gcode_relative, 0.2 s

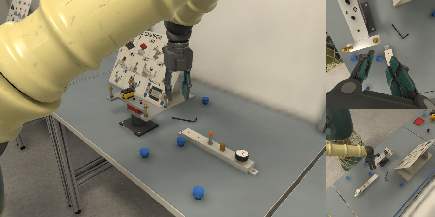R 672 -276 182, 0 1 -100, 65 -76 0, 42. Camera -62 -647 576, 76 44 -48, 50 -87 -1

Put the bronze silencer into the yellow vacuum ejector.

G91 G1 X-3.4 Y-51.1 Z-10.7 A-0.2 B0.1 C15.0 S42.4
